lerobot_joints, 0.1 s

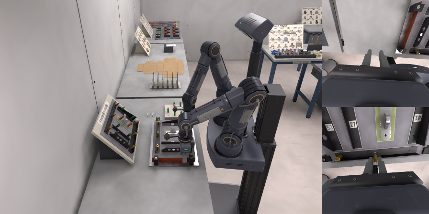R joints -47 35 -11 125 -18 34 45, 300 -26 968, 0 0 -100, 13 -99 0, 15. L joints -14 -5 -32 120 -25 60 1, 299 356 1074, 0 0 -100, 13 -99 0, 22. Torso joints 590. Base. Camera 255 1279 1966, 14 -83 -54, -99 -15 -3
{"right_j1.pos": -46.7, "right_j2.pos": 34.7, "right_j3.pos": -11.1, "right_j4.pos": 125.0, "right_j5.pos": -17.5, "right_j6.pos": 34.3, "right_j7.pos": 45.0, "right_grip.pos": 13, "left_j1.pos": -13.7, "left_j2.pos": -5.1, "left_j3.pos": -32.5, "left_j4.pos": 120.4, "left_j5.pos": -25.5, "left_j6.pos": 59.8, "left_j7.pos": 0.7, "left_grip.pos": 20, "t1.pos": 589.8, "forward.pos": 0.0, "left.pos": 0.0, "turn_left.pos": 0.0}

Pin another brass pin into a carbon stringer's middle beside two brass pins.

{"right_j1.pos": -46.6, "right_j2.pos": 34.9, "right_j3.pos": -11.2, "right_j4.pos": 125.4, "right_j5.pos": -17.6, "right_j6.pos": 33.5, "right_j7.pos": 45.1, "right_grip.pos": 0, "left_j1.pos": -13.7, "left_j2.pos": -5.1, "left_j3.pos": -32.5, "left_j4.pos": 120.4, "left_j5.pos": -25.5, "left_j6.pos": 59.8, "left_j7.pos": 0.7, "left_grip.pos": 20, "t1.pos": 589.7, "forward.pos": 0.0, "left.pos": -0.1, "turn_left.pos": 0.0}
